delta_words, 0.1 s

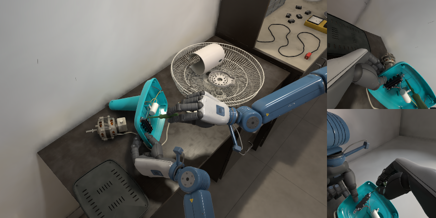R 47 710 581, -92 34 16, -38 -88 -28, 3, tips 15 53 176, 32 70 176, 9 84 178, -14 61 79, -31 60 72. L -62 821 570, -21 18 96, 91 -32 26, 2, tips 23 -56 175, 33 -80 178, 9 -79 177, -14 -61 79, -31 -59 73. Camera 1636, 1 75 66, 100 -2 0

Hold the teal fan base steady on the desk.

R left 2 down 1 away 1 tipnear 4 cw 2 tipleft 1 close 3t504513496i500499500m499487495r500500500l501500500 L right 2 up 1 tipaway 0 close 2t501491497i499505498m499511495r500500500l500500500
